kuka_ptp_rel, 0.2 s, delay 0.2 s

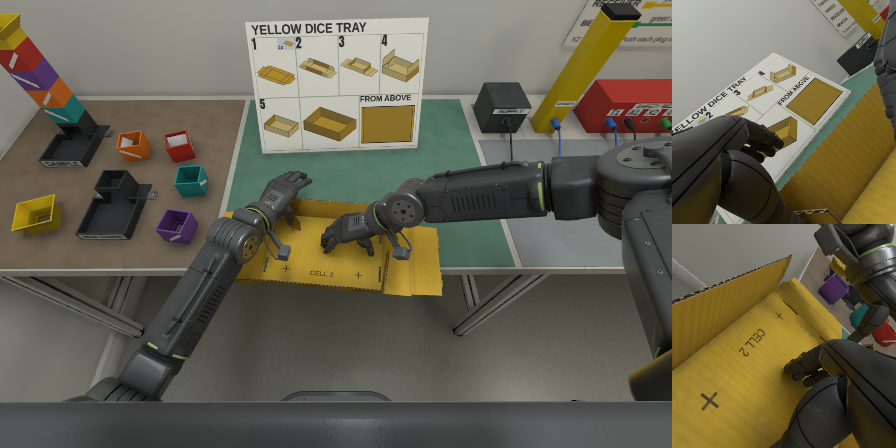R joints 77 31 -118 94 98 -21 -34, 443 -27 814, 1 2 -100, 10 99 2, 81, tips 13 -10 103, 17 88 105, 4 90 106, -10 90 102, -24 88 86. L joints 5 17 -23 101 22 -27 -5, 545 82 859, 50 -25 -83, -74 38 -56, 81, tips 13 14 101, 18 -89 104, 4 -90 106, -11 -90 102, -24 -88 86. Torso joints 770. Base. Head 0 57. Camera 121 -1 1426, 54 0 -84, 0 -100 0

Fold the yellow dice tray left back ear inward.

L: GRIP(80.1)
L: SET_thumb({thumb_x -1.0, thumb_y -0.6, thumb_z 0.2})
